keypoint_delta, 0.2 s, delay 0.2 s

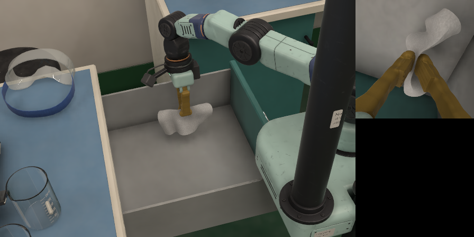R -41 785 813, 4 98 -18, -23 19 95, 2. Camera 889, -5 71 70, 100 7 0

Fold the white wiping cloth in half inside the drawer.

R504502477493507530491501539
